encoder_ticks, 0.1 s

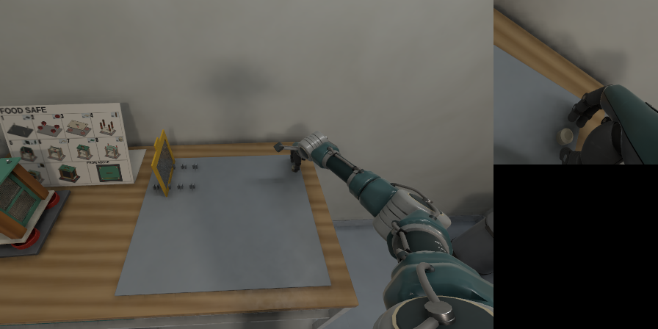R joints 37 47 -40 61 36 -47 37, 634 -442 43, 0 0 -100, 91 -41 0, 35, tips 15 22 124, 24 72 125, 6 72 125, -10 40 66, -21 39 60. Torso joints 846. Base. Head -22 47. Camera 127 -36 717, 63 -25 -73, -37 -93 0
2467,2580,1593,2745,2461,1515,2467,35,15,22,124,24,72,125,6,72,125,-10,40,66,-21,39,60,846,0,0,2048,1798,2584

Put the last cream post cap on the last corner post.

2468,2568,1592,2721,2459,1531,2460,35,15,22,124,24,72,125,6,71,125,-10,40,67,-21,40,59,846,0,0,2048,1798,2584
